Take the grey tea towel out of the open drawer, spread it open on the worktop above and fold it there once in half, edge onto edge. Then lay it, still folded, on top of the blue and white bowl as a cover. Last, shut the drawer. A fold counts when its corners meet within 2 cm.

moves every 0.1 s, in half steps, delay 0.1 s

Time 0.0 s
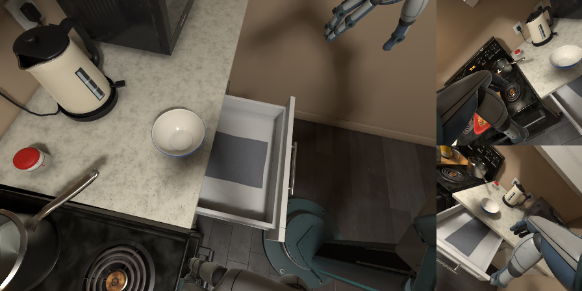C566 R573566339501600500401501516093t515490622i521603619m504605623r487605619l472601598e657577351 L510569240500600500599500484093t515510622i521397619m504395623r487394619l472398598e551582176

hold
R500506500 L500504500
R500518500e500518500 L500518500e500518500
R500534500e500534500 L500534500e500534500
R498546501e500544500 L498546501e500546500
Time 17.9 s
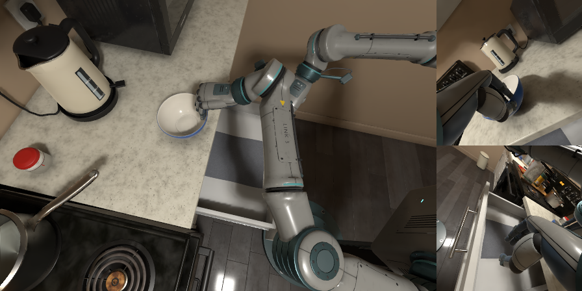C566 R557638334500600500438500422028t515526622i521569623m504569623r488569620l472571608e653583343 L497625339475597505595525481000t517459620i521443622m504451623r488452619l472449606e544597246

R478572478500494500500 L517500575501536502500t500475486m501512493
R482564481501496502500 L517504564501530502500i500516494r500503499
R486556482501496502500 L514504552503524501500
R493544488 L509506538503516501500
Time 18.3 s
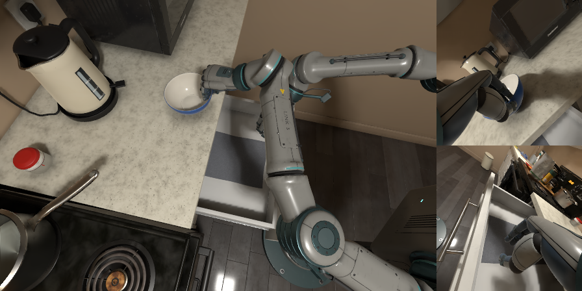C566 R553653330500600500441500419028t515526622i521569623m504569623r488569620l472571608e647589343 L500626354477597510588525460000t518459620i521444621m505451622r488453619l472449606e548599253

R494534491500498500500 L505510524503508501500
R499520496 L503510512502504499500
R501512497 L501506504
Lt498474486i499514495r500502499
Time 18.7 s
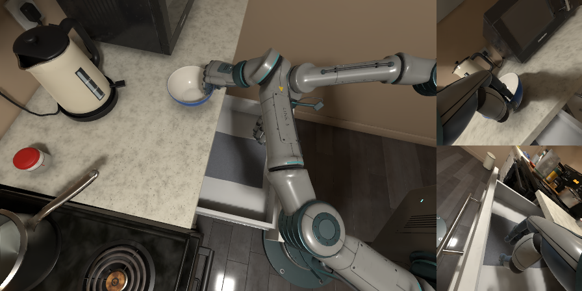C566 R552658328500600500442500419028t515526622i521569623m504569623r488569620l472571608e646592343 L501628357477597511587525457000t518460621i521444621m505451622r488453619l472449606e549599255

L500500500
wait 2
Lt498486494i500507498m500506497r500501500
Lt501500500i501500500m500500501r501500500
Lt500502500i500498501m500498500r500497500l500498500
Lt500503500i500496501m500496500r500496500l500496501
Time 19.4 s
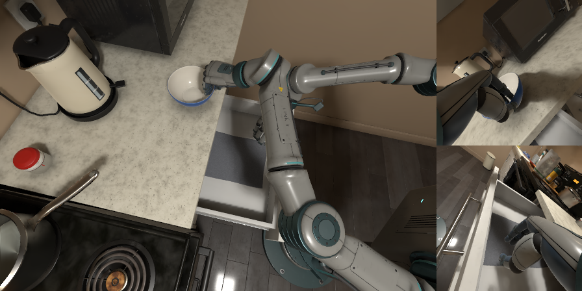C566 R552658328500600500442500419028t515526622i521569623m504569623r488569620l472571608e646592343 L501628357477597512586526457001t518462621i522443622m505450623r488452619l472449606e548599255

Lt498509499i500490501m501483501r499485500l500486501
Lt497515500i500487501m500483500r500484501l500484501
Lt498510500i500492500m500490499r500482501l500489501
Lt498504501m499494499r500491500l500492500
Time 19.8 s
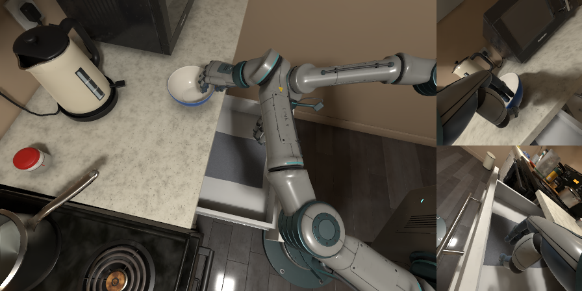C566 R552658328500600500442500419028t515526622i521569623m504569623r488569620l472571608e646592343 L501628357477597512586526457027t516475621i521431623m505434623r488434620l472433608e548599255

hold
hold
hold
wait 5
L502492499
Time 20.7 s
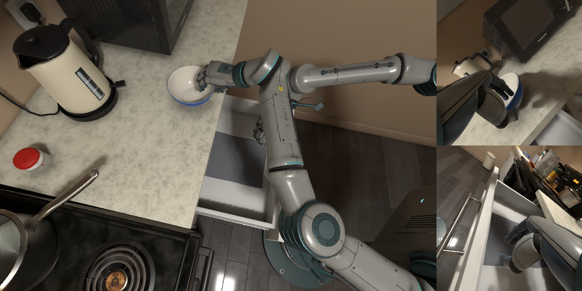C566 R552658328500600500442500419028t515526622i521569623m504569623r488569620l472571608e646592343 L501628357477597512586526457029t515474622i521431623m504431623r487431619l472429607e548599255

L504476500
L509460496
L514448492500502500500e501484497
L521448477499508498500e489486478
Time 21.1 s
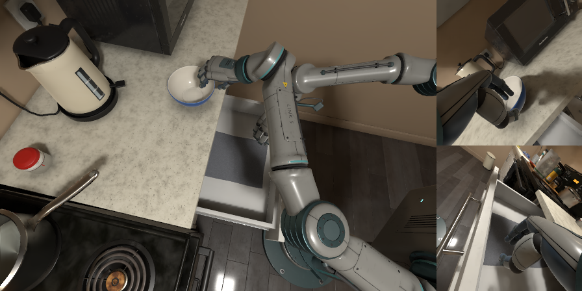C566 R552658328500600500442500419028t515526622i521569623m504569623r488569620l472571608e646591343 L503620357477597512586526456029t515474622i521431623m504431623r487431619l472429607e549596255

L531460453497514497500e475488448
L541478434496520495500e465494423
L547496423493528492500e464504409
L549512418491534493500e467514401
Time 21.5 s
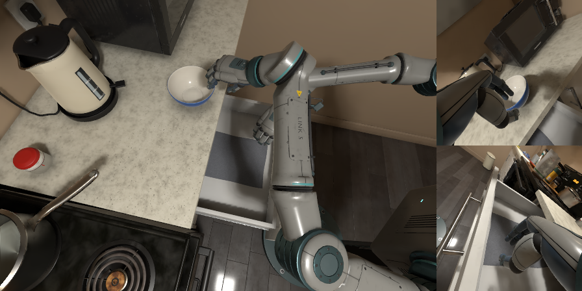C566 R552658328500600500442500419028t515526622i521569623m504569623r488569620l472571608e646592343 L511614344482598512579522443029t515474622i521431623m504431623r487431619l472429607e542595239

L551520417491536493500e474520403
L553526416490536491500e482522406
L553526416492536490500e490522409
L554524418493536492500e496522415
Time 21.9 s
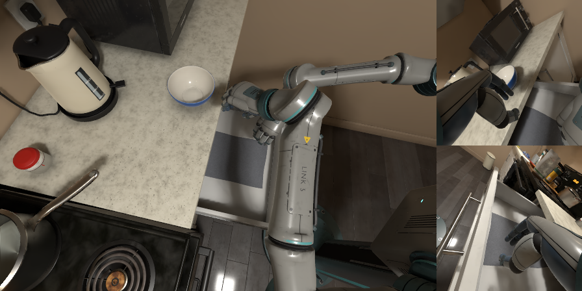C566 R552658328500600500442500419028t515526622i521569623m504569623r488569620l472571608e646592343 L523619326489599510562515423029t515474622i521431623m504431623r487431619l472429607e538600218

L552524419491534493500e502522419
L552528419491534493500e508522417
L551532422491534493500e513522424
L545544430491532493500
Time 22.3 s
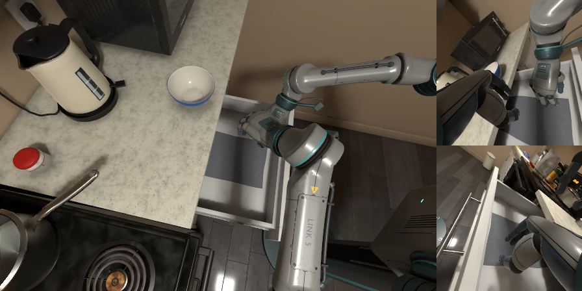C566 R552658328500600500442500419028t515526622i521569623m504569623r488569620l472571608e646592343 L533624310495600507544509411029t515474622i521431623m504431623r487431619l472429607e539604204

L538566444491526493500
L532584455491520495500
L527592459494518496500
L522592468495514498500
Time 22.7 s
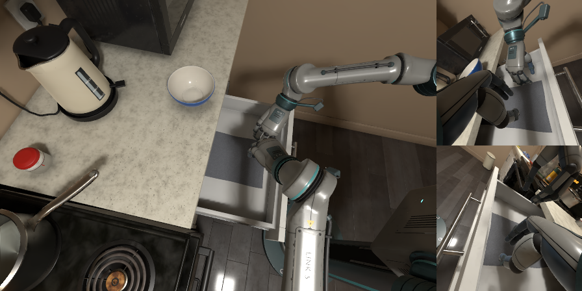C566 R552658328500600500442500419028t515526622i521569623m504569623r488569620l472571608e646592343 L542641297499600502525502403029t515474622i521431623m504431623r487431619l472429607e544610188

L513590480497508499500
L506580489
L502562495
L501538497
